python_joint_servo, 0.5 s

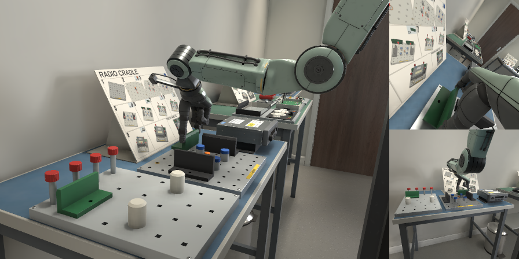R joints 52 17 78 -38 -92 86, 303 -497 898, 0 -3 -100, -77 -64 2, 69, tips 20 -3 149, 20 115 151, 8 54 76, -13 51 67. Torso joints 789. Base. Camera 737 384 1157, -44 -87 -24, -90 44 5
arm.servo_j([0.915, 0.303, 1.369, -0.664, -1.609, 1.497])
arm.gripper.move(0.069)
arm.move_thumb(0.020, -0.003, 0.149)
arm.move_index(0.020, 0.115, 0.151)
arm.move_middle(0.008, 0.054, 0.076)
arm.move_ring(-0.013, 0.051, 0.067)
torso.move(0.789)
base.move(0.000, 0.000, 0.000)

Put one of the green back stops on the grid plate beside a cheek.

arm.servo_j([0.916, 0.305, 1.337, -0.663, -1.584, 1.516])
arm.gripper.move(0.054)
arm.move_thumb(0.021, 0.022, 0.151)
arm.move_index(0.021, 0.091, 0.153)
arm.move_middle(0.008, 0.053, 0.076)
arm.move_ring(-0.013, 0.051, 0.068)
